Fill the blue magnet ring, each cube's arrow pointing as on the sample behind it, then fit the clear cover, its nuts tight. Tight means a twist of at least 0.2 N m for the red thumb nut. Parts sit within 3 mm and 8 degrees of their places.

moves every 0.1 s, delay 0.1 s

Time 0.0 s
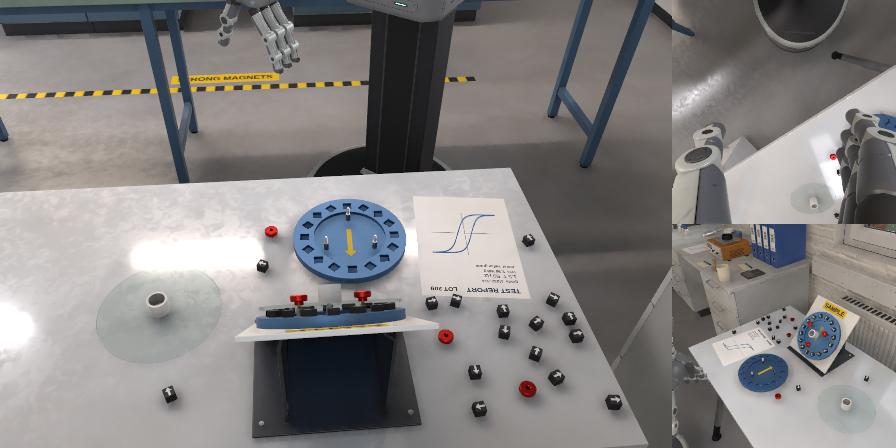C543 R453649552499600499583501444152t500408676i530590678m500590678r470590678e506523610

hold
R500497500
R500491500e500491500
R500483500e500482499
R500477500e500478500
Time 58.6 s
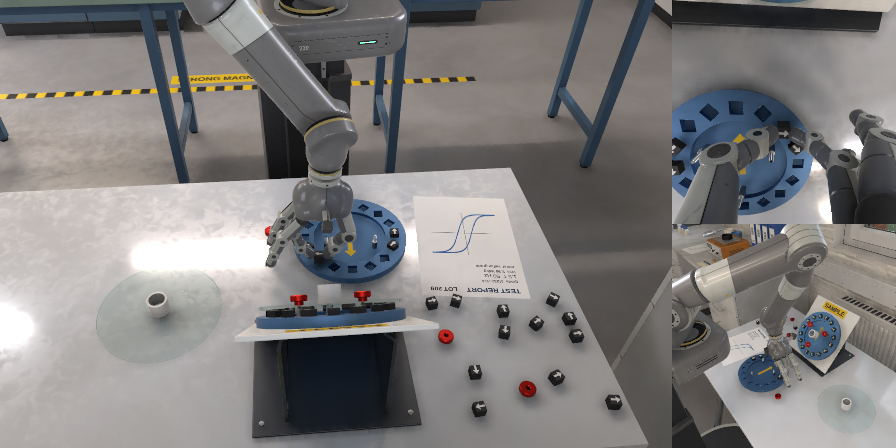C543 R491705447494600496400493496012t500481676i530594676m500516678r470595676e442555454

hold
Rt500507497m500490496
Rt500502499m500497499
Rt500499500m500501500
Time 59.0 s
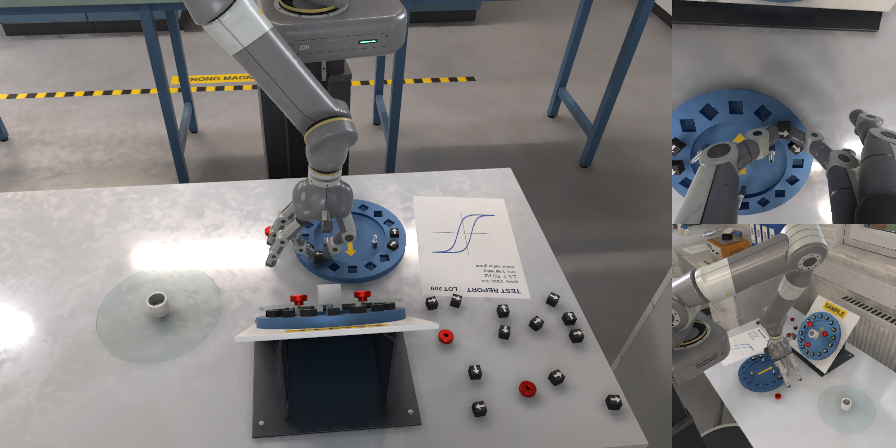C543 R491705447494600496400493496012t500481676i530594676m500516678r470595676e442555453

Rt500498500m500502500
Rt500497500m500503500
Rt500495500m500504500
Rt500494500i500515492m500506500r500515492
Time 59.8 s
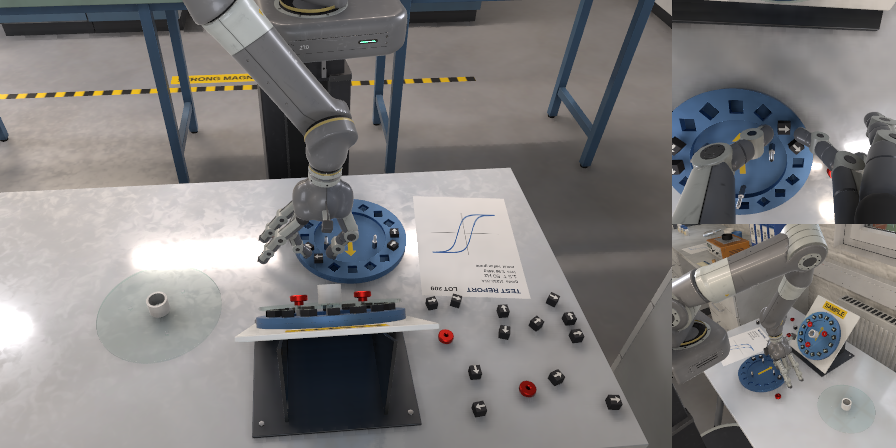C543 R491705447494600496400493496027t500473676i530612667m500524678r470612667e442555453

Ri500507494r500508493
Rr500505496
Ri500503498
hold
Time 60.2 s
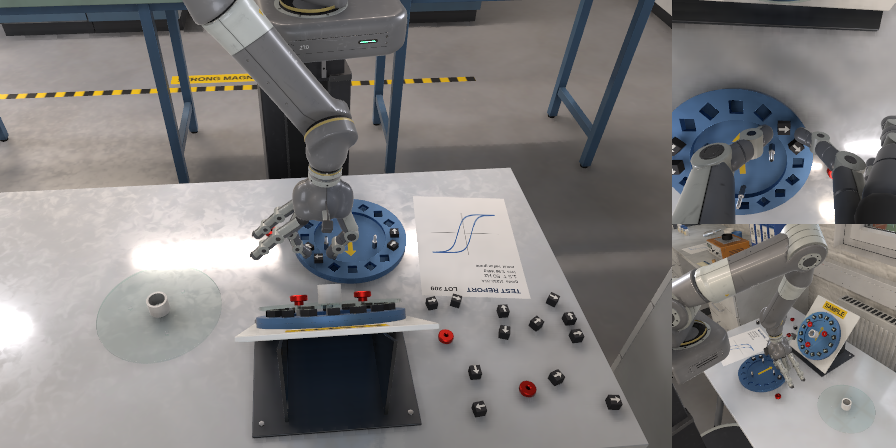C543 R491705447494600496400493496028t500473676i530623658m500524678r470624658e442555453

R500498500
R501491500
R501483501
R500474501500497500500
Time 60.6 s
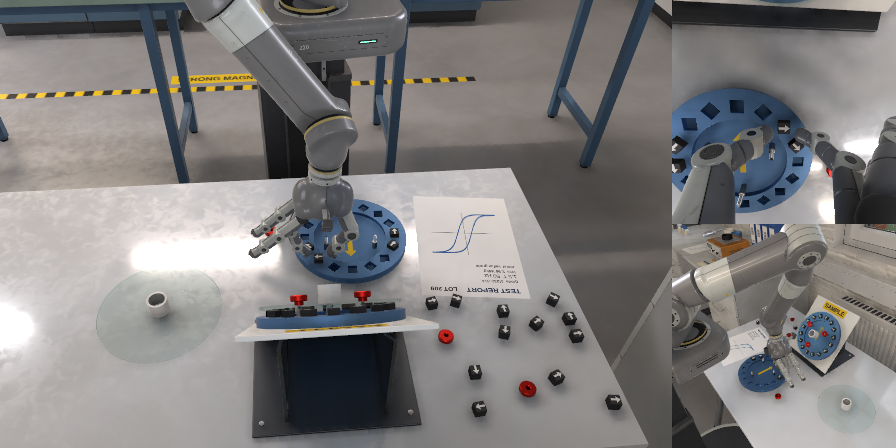C543 R491704447494600496400494496028t500473676i530625657m500524678r470625657e442553454

R502469499500494500500e506467516
R515472496500491500500e514474510
R530480492501489501500e524484499
R542490488501487501500e530497488
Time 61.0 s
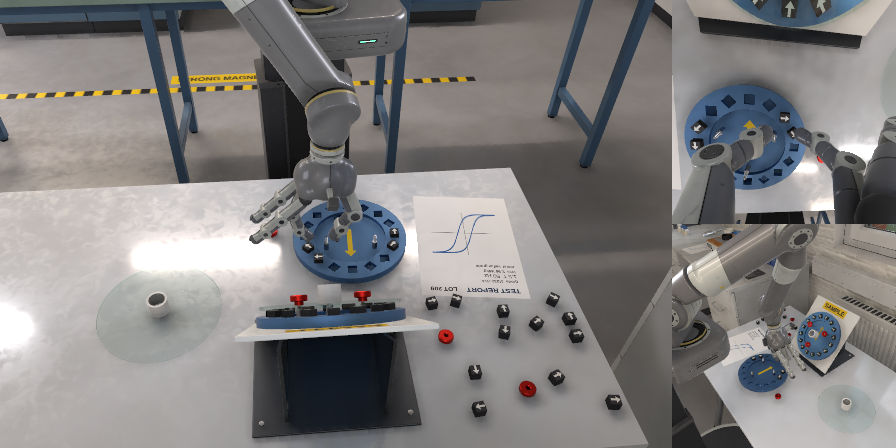C543 R494691447494600495401494488028t500473676i530625657m500525678r470625657e446540459

R547497486500486500500e530506482
R547500488501485500500e529510482
R545500489501484500500e528511484
R546500489500483500500e526512485
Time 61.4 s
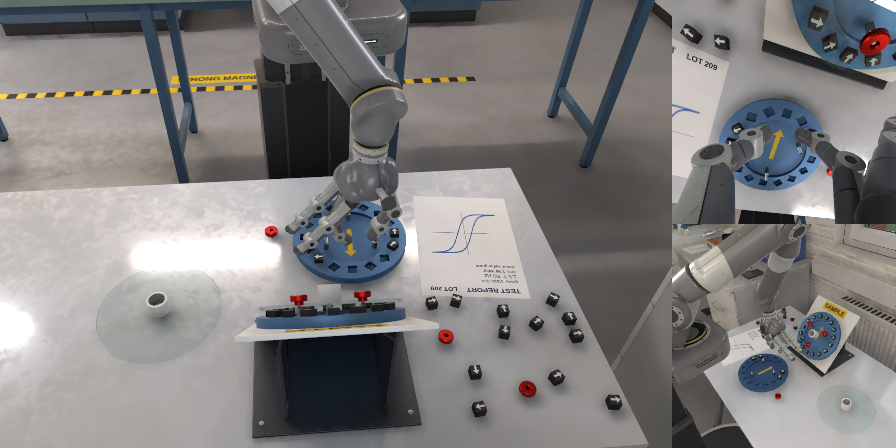C543 R514689442494600495406493467028t500473676i530625657m500525678r470625657e460541453

R546499488500483500500e526513486
R544500488501483500500e525515487
R543501487500483500500e523516488
R542501487500483500500e522517489
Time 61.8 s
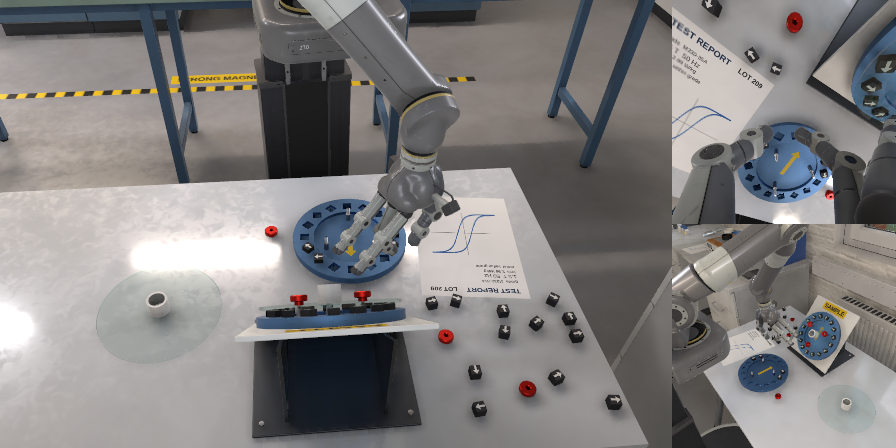C543 R534689437495600495418493444028t500473676i530625657m500525678r470625657e471547447

R541500486500483500500e521517490
R538500481500483500500e518519491
R533501474501483500500
R526501466501483500500
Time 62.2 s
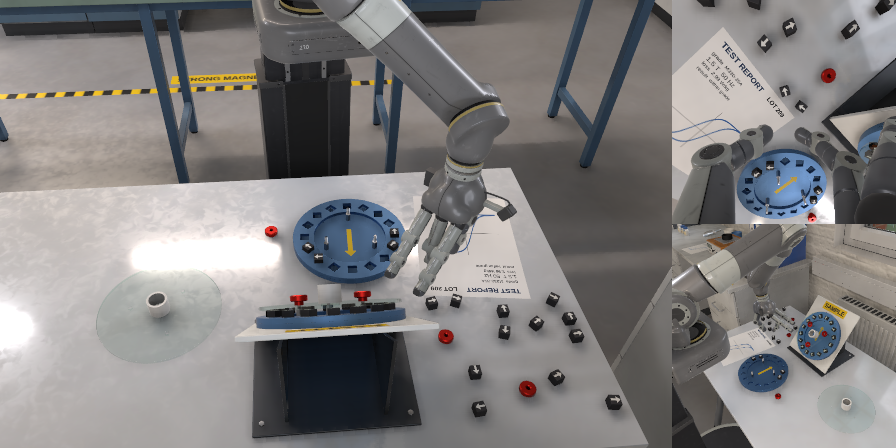C543 R552689430495600494435492424028t500473676i530625657m500525678r470625657e481555442

R519501460500483500500
R512502457500483499500
R506502456501483499500e494527493
R501501454500483500500e493527494
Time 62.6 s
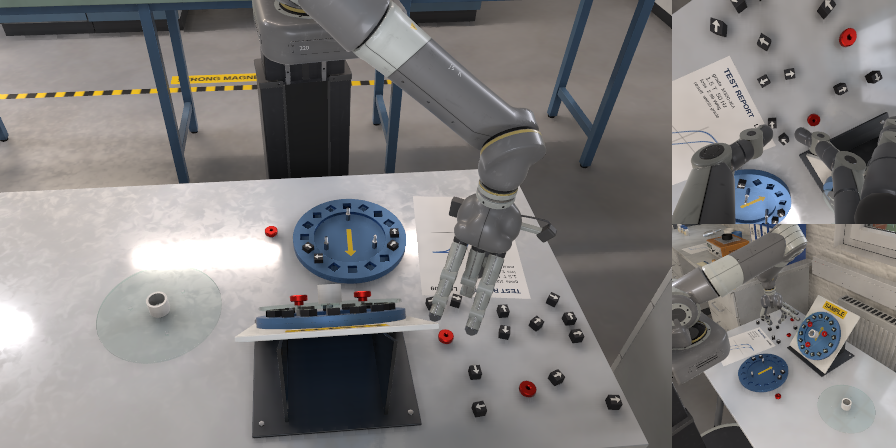C543 R561690414497600495458494410028t500473676i530625657m500525678r470625657e484565439

R498500453500483500500
R496500453500483500500
R495501453500484500500
R495501456500485500500
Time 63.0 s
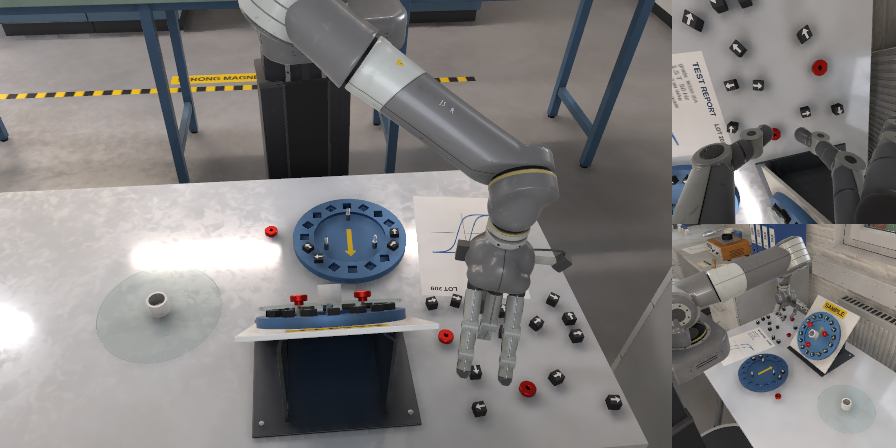C543 R561690393498600496483495402028t500473676i530625657m500525678r470625657e482577436

R495501459500487500500
R496502462500488499500
R496504465499490499500
R497513474499491500500
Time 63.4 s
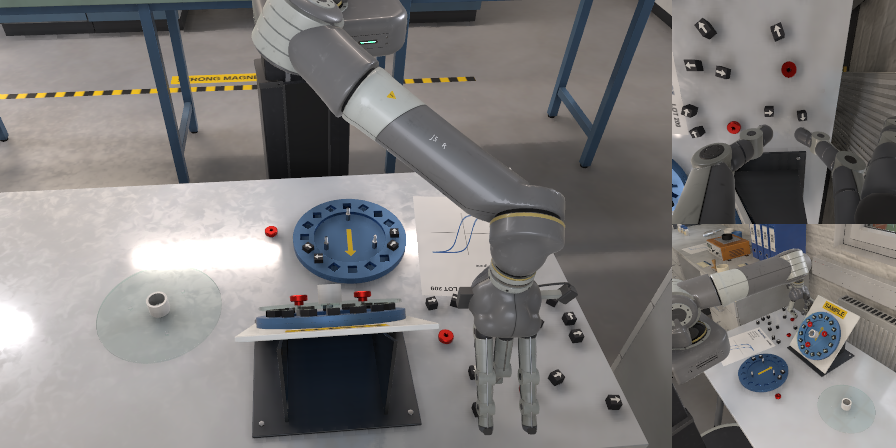C543 R559691375499600497504497400028t500473676i530625657m500525678r470625657e486588435

R499521483499492500500
R500526492499494500500
R500525497499495500500
R500522500499497500500
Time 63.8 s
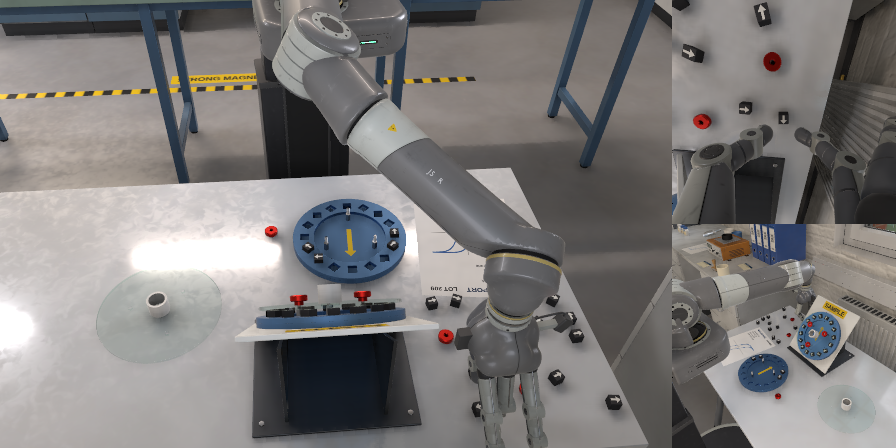C543 R557699367499600498516498401028t500473676i530625657m500525678r470625657e492598435

R501518500499498500500
R501515500
R501511500
R500506501
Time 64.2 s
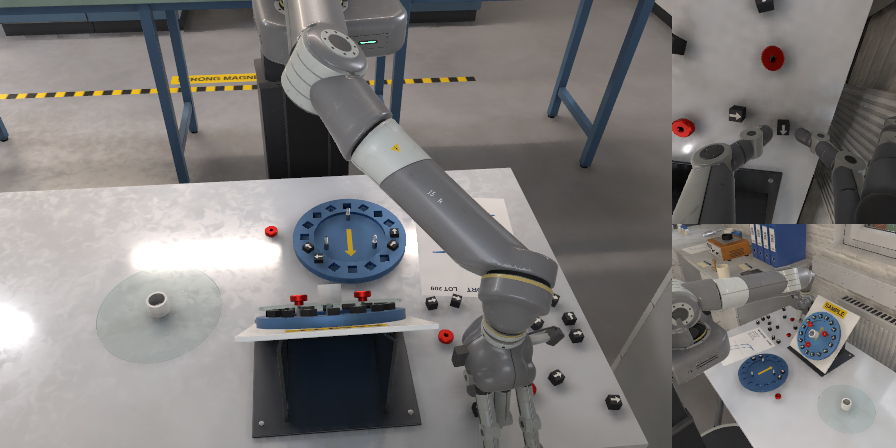C543 R558707367499600497520497402028t500473676i530625657m500525678r470625657e494603436

hold
hold
hold
Rt500504500m500496500
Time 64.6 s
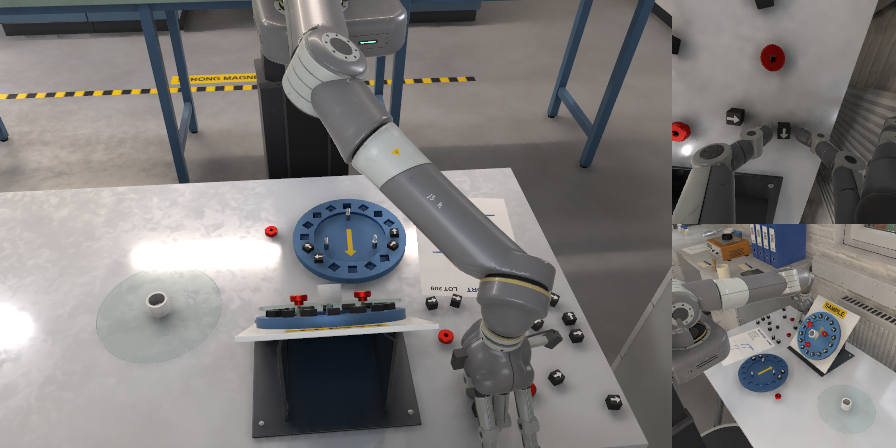C543 R558709367499600497520497402028t500473676i530625657m500525678r470625657e495604436

Rt500505500
Rm500496500
Rt500505500m500496500
Rt500504500m500496500
Rt500504500m500496500
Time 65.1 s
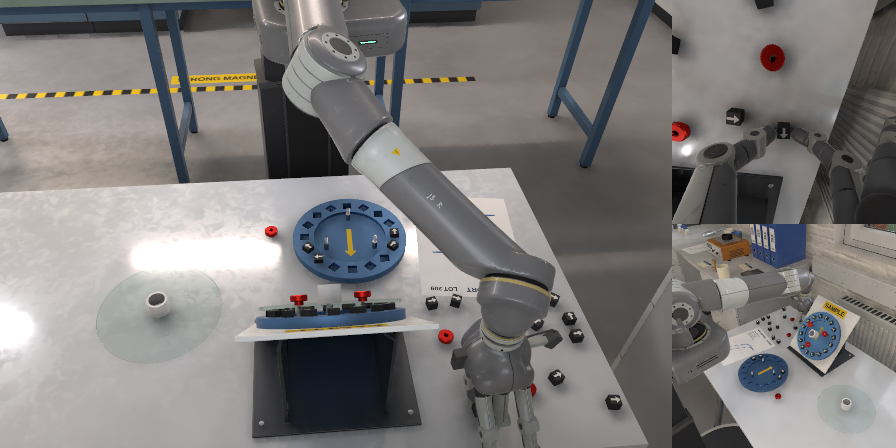C543 R558709367499600497520497402019t500478676i530625657m500520678r470625657e494604436

Rt500505500m500496500
Rt500502499i500499501m500497499
Rt500505498i500496503m500491497r500497503
Rt500508496i500492507m500486494r500493506
Ri500492506m500486494r500491507
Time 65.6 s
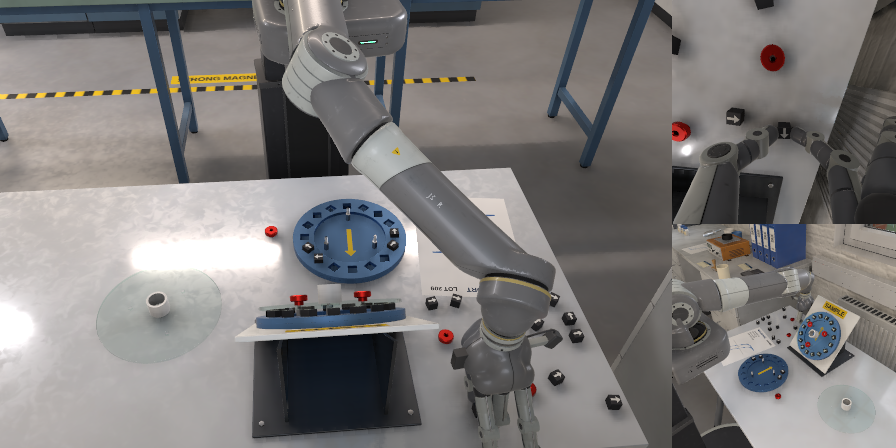C543 R558709367499600497520497402014t500480676i530624658m500518678r470624658e494604436

Rt500509496i500492506m500485494r500490508
Rt500509497i500492506r500493505
Ri500492505m500486495r500496503
Ri500492505
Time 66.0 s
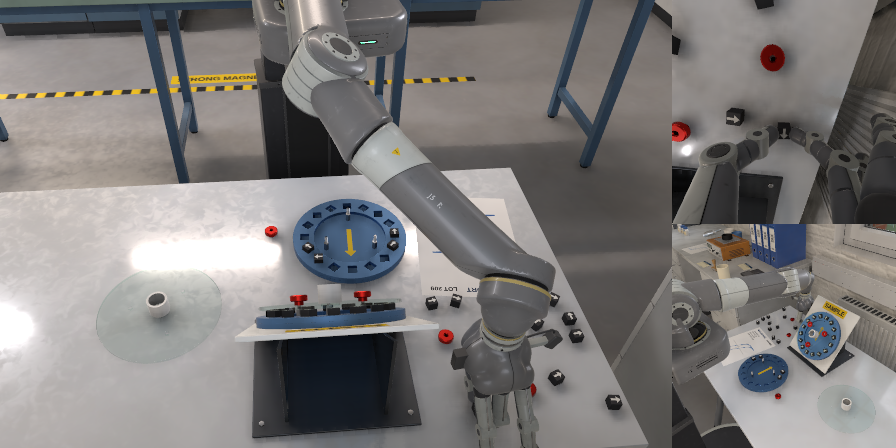C543 R558709367499600497520497402013t500481675i530614666m500517677r470611668e494604436

R500498500i500492505
R500490501i500492505
R499480502i500492505
R499472502501496500500
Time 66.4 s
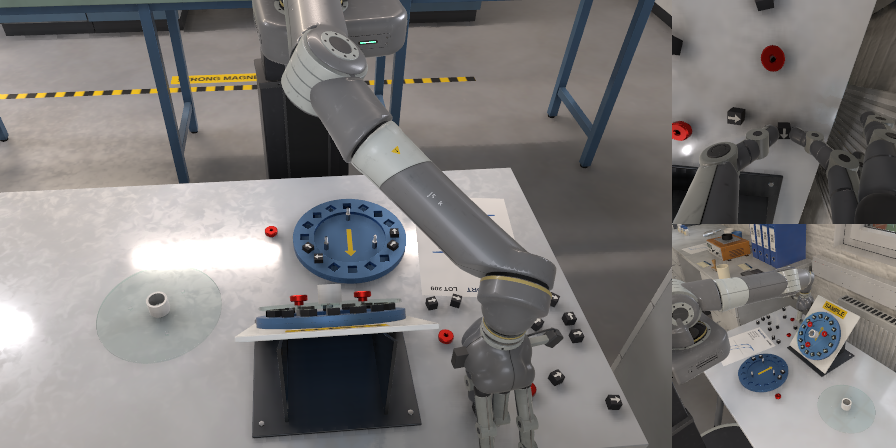C543 R558707367499600497520497402013t500481675i530604672m500517678r470608670e494603436

R498469505501491500500
R491475518501488500500
R483483531501486499500e457480500
R481491538501484499500e455485503
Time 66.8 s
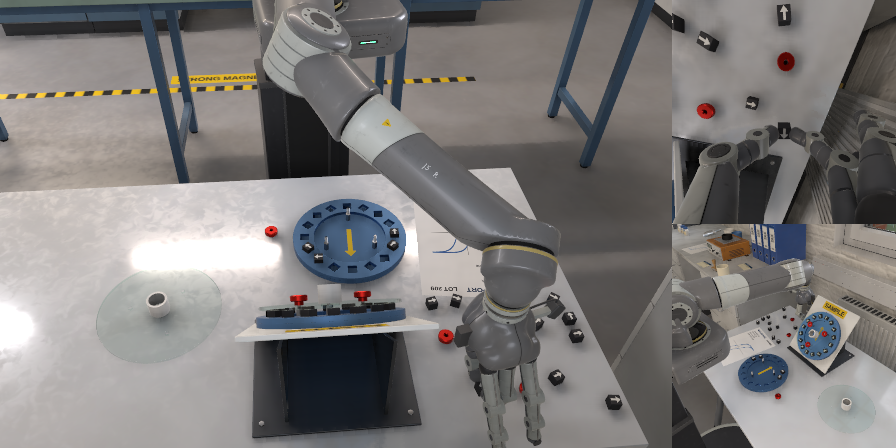C543 R556695371500600497531497405013t500481675i530599675m500517678r470609670e486594435

R483497540501482499500e461491504
R484502540502482499500e464495506
R483503538502482500500e469498506
R483501535502482499500
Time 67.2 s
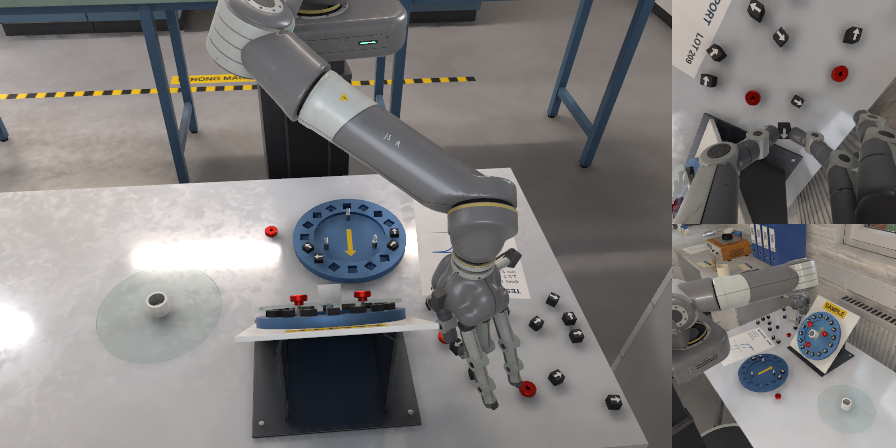C543 R548693388502600497554497416013t500481675i530599675m500517678r470609670e467588437

R484502534502483499500
R484502534501483499500
R483500533501482499500
R482500532501482499500e475502510
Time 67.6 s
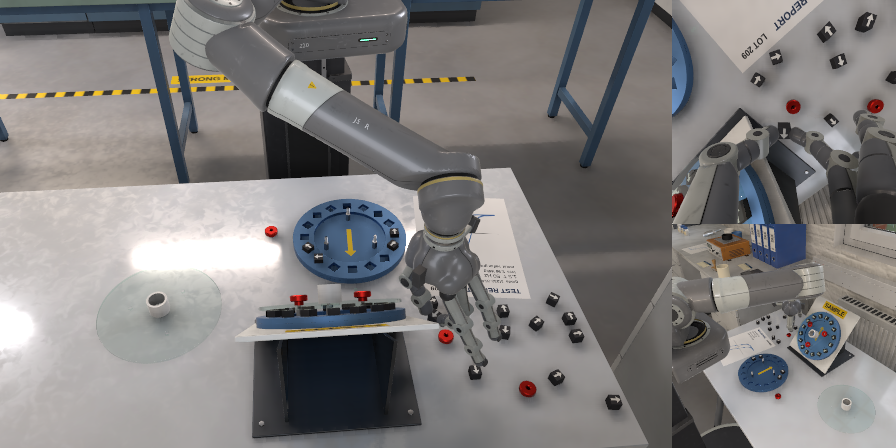C543 R540694403504600499575496434013t500481675i530599675m500517678r470609670e454587441

R483500530501483499500e474504511
R483500530501483499500e474503512
R481500530501483499500e475502513
R477501531501483499500e474502515
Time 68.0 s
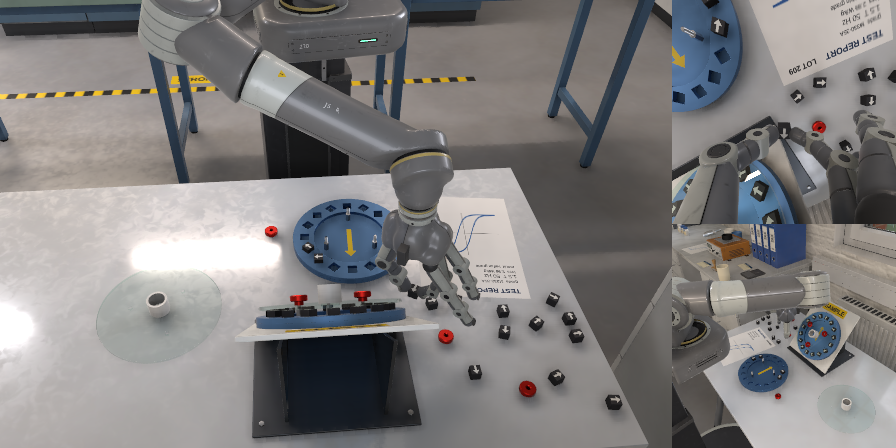C543 R532693417506600501590495456013t500481675i530599675m500517678r470609670e442588446

R475499530501483499500e471501518
R473499528501484499500e470502520
R472502526501485499500
R473501523500487499500
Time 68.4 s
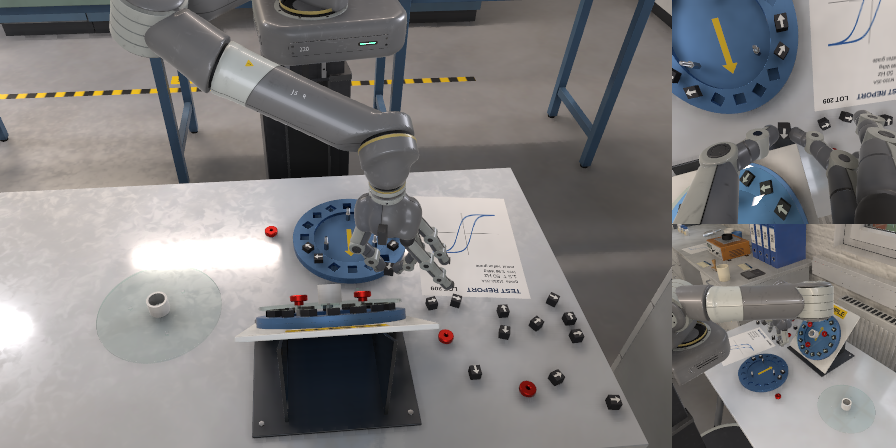C543 R521694430508600503598493481013t500481675i530599675m500517678r470609670e429589454

R475502520500490499500
R481504514500493500500e482508516
R488506509501495500500e486520514
R491507506501496500500e486543519
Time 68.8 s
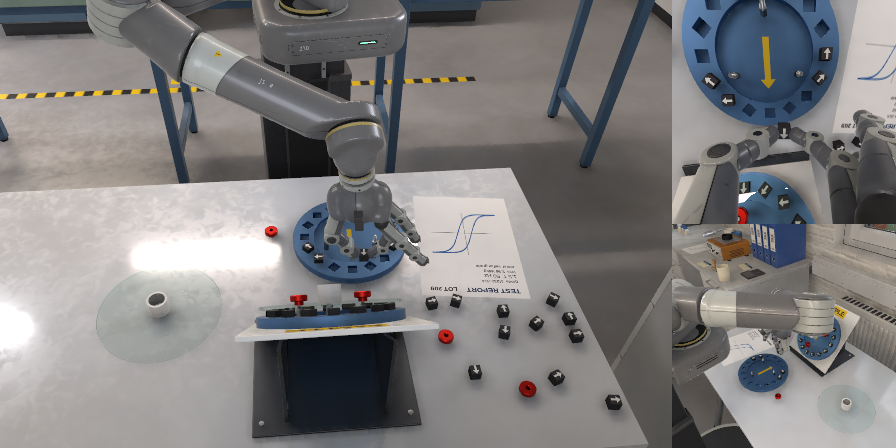C543 R511695439509600504600491497013t500481675i530599675m500517678r470609670e418590463

R492509505500497500500e485560526
R494512503500498500500e492564527
R497515501500498501500e499561525
R499514500e504546519
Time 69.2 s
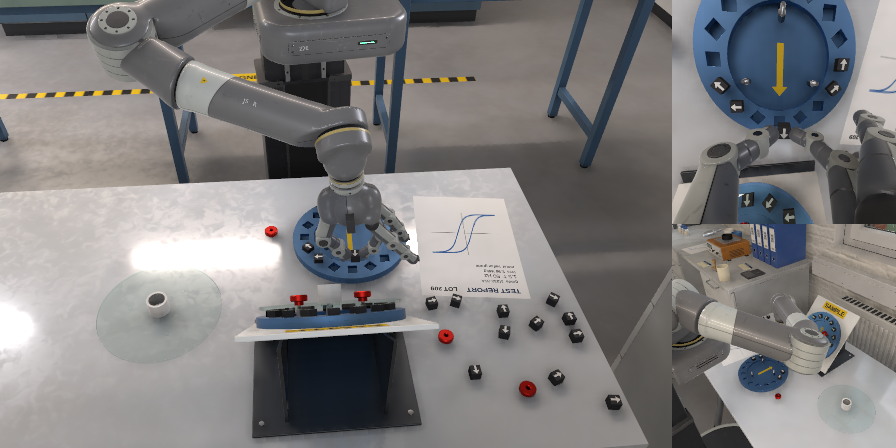C543 R507699441509599505600490503013t500481675i530599675m500517678r470609670e412613474

R501511501e504529511
Re502513504
R500502500
hold
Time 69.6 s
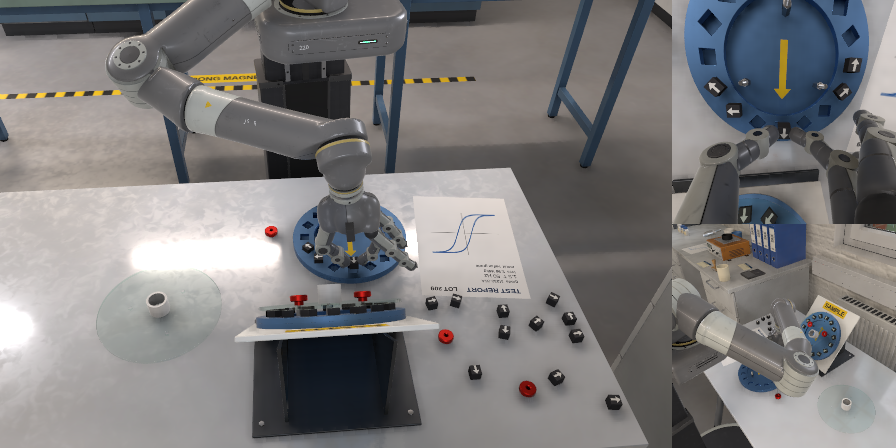C543 R507703441509600505600491504013t500481675i530599675m500517678r470609670e413628480

hold
hold
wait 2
R500495501496505500500
R500490502491509500500
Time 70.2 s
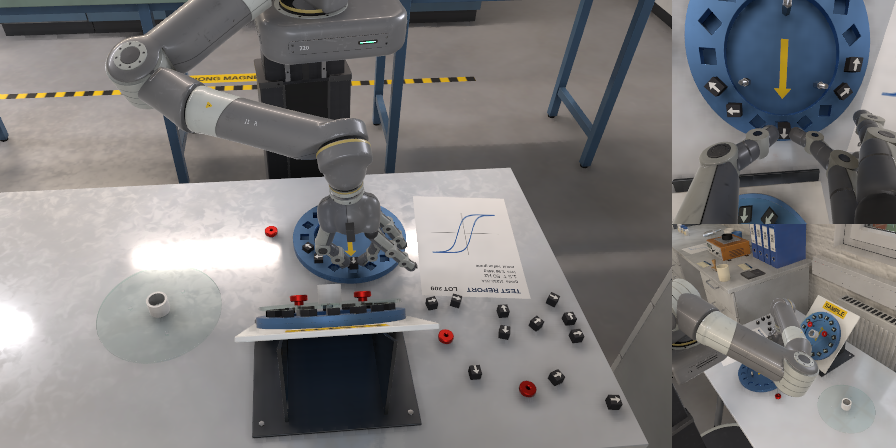C543 R507703441508600504600492503013t500481675i530599675m500517678r470609670e413627480

R500489503490509500500
R500490501492507499500e494502510
R501494500496504499500e497503506
Re500501502
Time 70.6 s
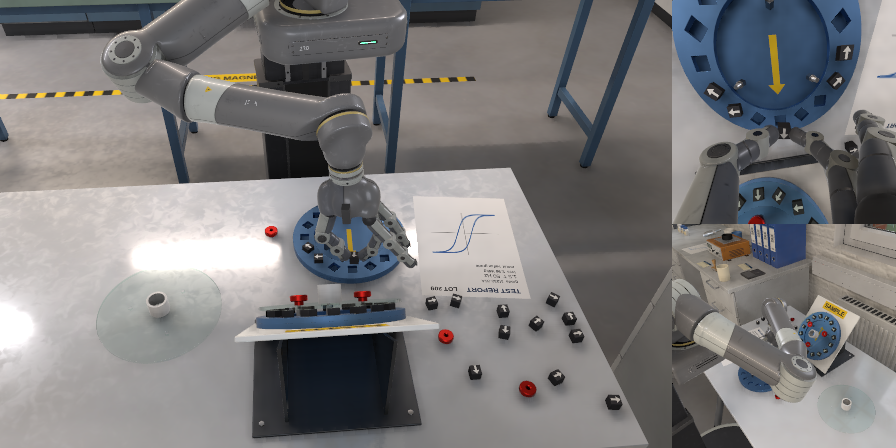C543 R507699442509599490599490491013t500481675i530599675m500517678r470609670e410627484

hold
hold
hold
Re498482490
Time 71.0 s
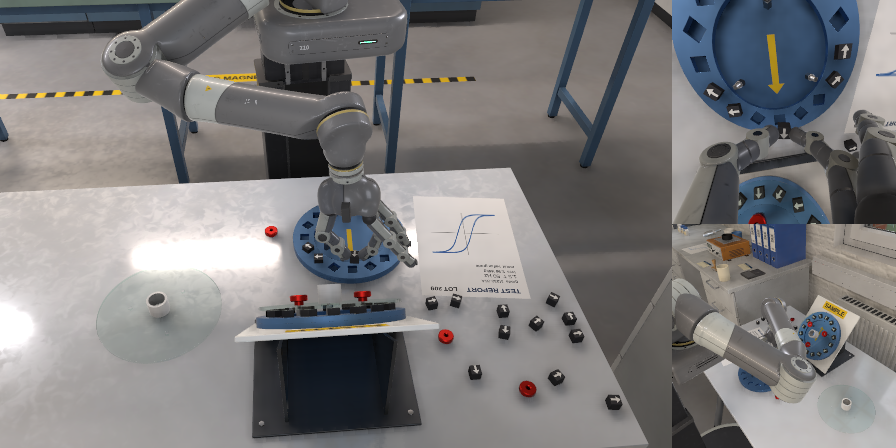C543 R507699442509599490599490491013t500481675i530599675m500517678r470609670e410627484

Re497463481
Re499457479
R500499500500500500500e502457481
Re504458482
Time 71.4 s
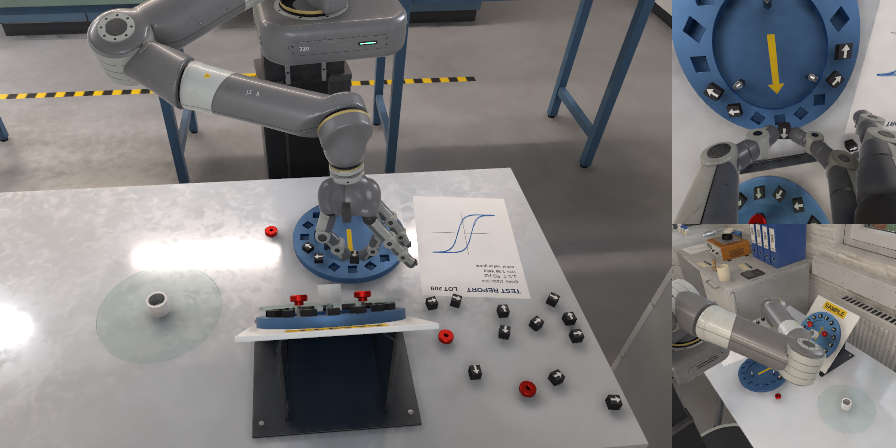C543 R507699442508599490599491491013t500481675i530599675m500517678r470609670e409614478

Re507458482
Re508458483
Re512459483
Re515459484
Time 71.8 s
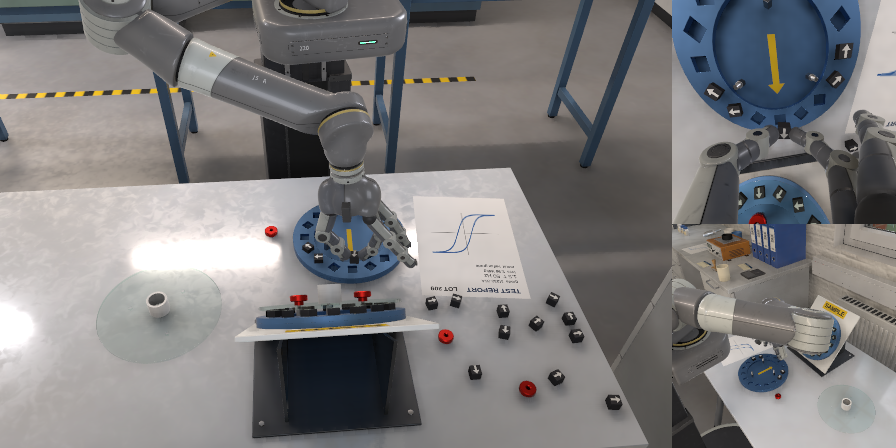C543 R507699442508599490599491491013t500481675i530599675m500517678r470609670e412596469

Re517460485
Re519462486
Re522462487
Re524464488
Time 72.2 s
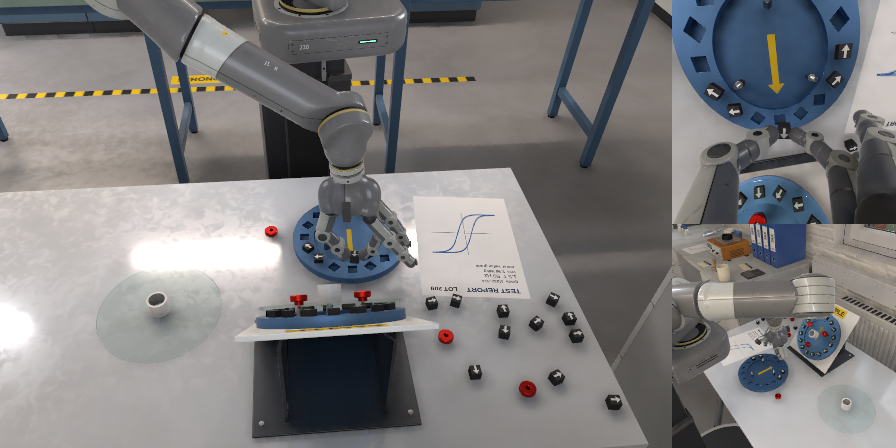C543 R507699442508599490599491491013t500481675i530599675m500517678r470609670e420578462

Re526465489
R500500500e528467489
Re529469490
Re530471492
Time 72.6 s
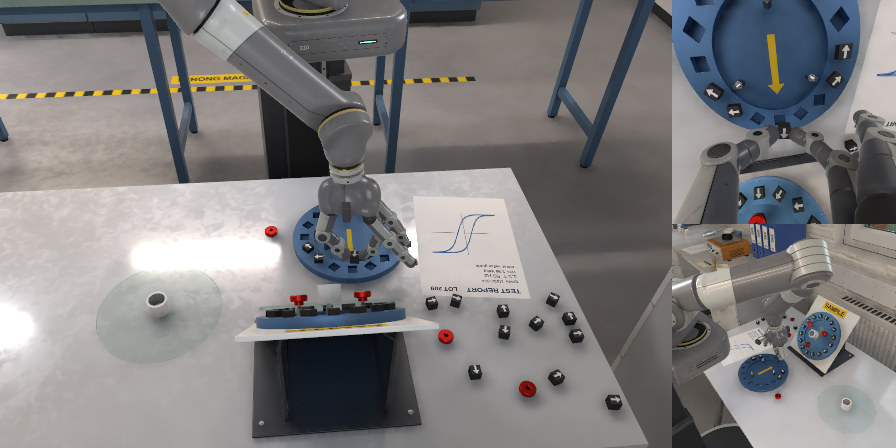C543 R507699442508599490599491491013t500481675i530599675m500517678r470609670e431563457

Re531472493
Re532474494
Re533476495
Re533479496
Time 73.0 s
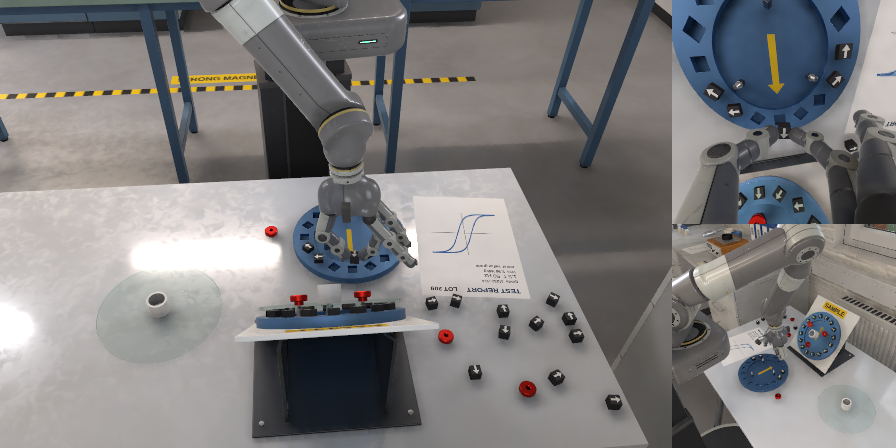C543 R507699442509599490599490491013t500481675i530599675m500517678r470609670e445551454

Re532481497
Re532483498
Re531485499
Re530487499
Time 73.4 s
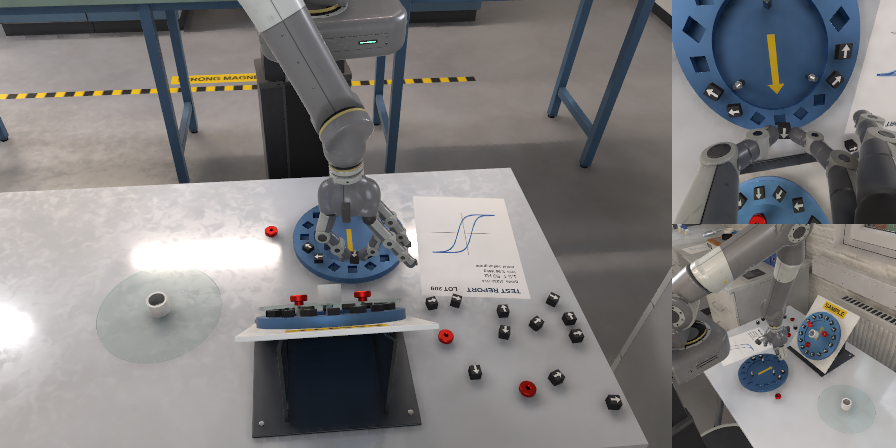C543 R507699442509599490599490491013t500481675i530599675m500517678r470609670e459543452

Re528489499
Re526491500
Re524492501
Re522493501
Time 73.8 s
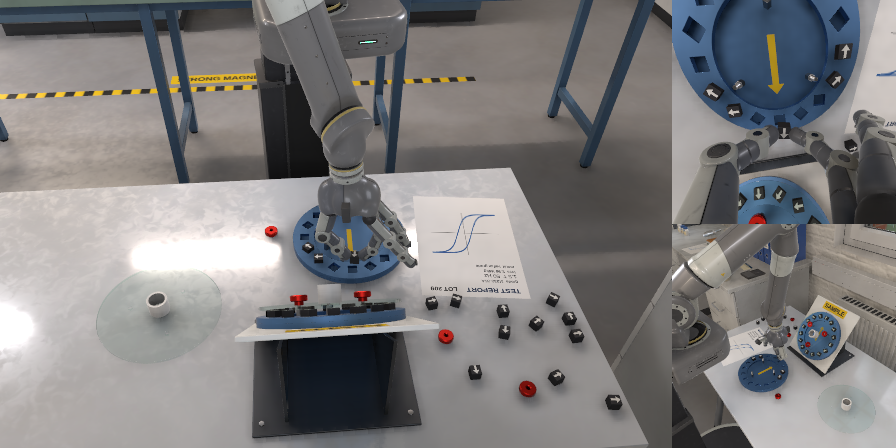C543 R507699442509599490599490491013t500481675i530599675m500517678r470609670e470538452

Re519495501
Re517495501
Re516496501
Re514497501
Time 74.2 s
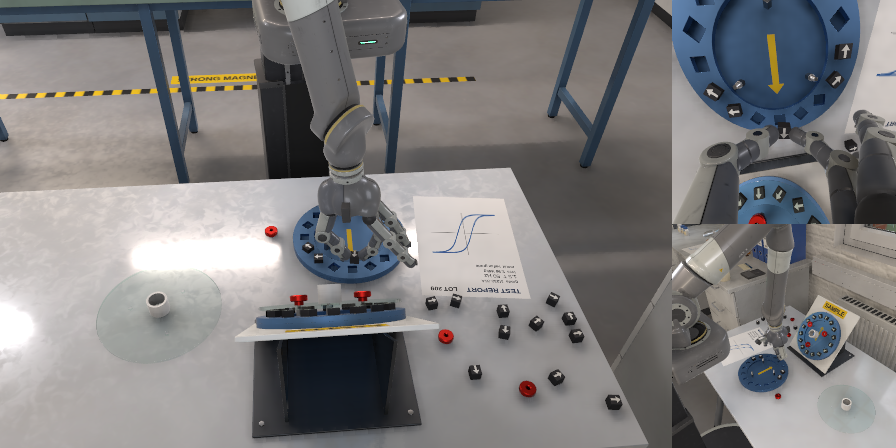C543 R507699442509599490599490491013t500481675i530599675m500517678r470609670e478536453

Re512498501
hold
hold
hold
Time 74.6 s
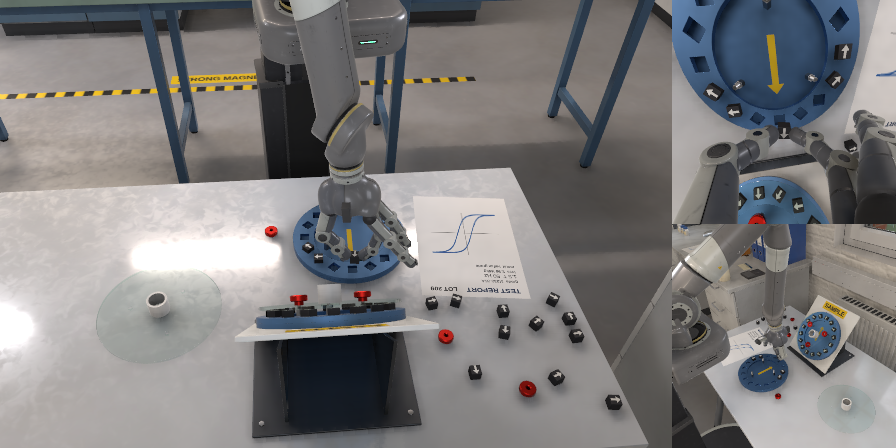C543 R507699442509599490599491491013t500481675i530599675m500517678r470609670e483535453

R499505499501495500500
R499511499502490501500
R500512499503491501500
R501509499502494500500
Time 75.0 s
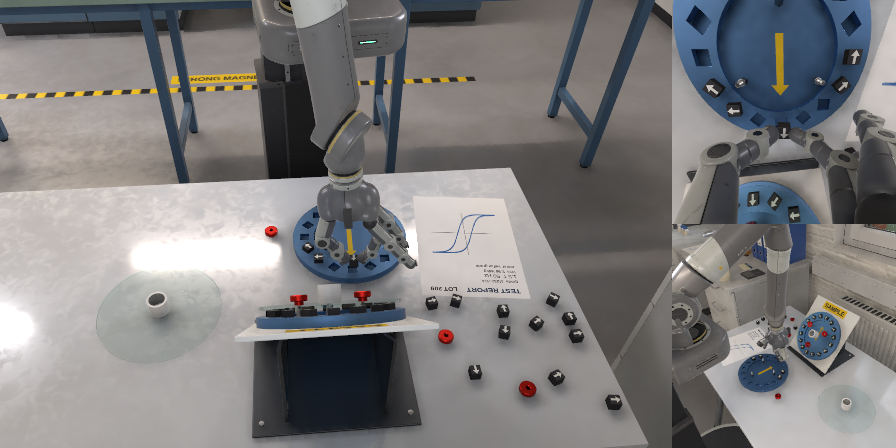C543 R507702442509599493600491500013t500481675i530599675m500517678r470609670e485537452

R500505499
R499502500500499500500
R500500500
hold
